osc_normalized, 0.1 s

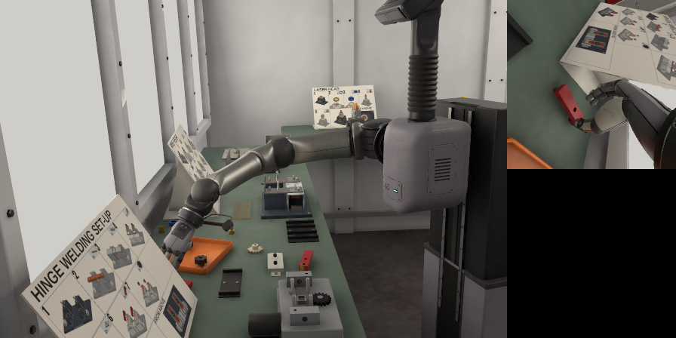R 670 -55 902, 32 -21 -92, 55 83 0, 38, tips 13 14 105, 20 64 105, 5 65 106, -8 34 56. Base. Camera 692 984 1403, -21 -94 -25, -97 23 -5

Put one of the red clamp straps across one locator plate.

[-0.001, -0.001, -0.041, 0.000, 0.000, 0.000, 0.06, 0.000, 0.000, 0.000, 0.000, 0.000, 0.000, 0.000, 0.000, 0.000, 0.000, 0.000, 0.000, 0.000, 0.000, 0.000]
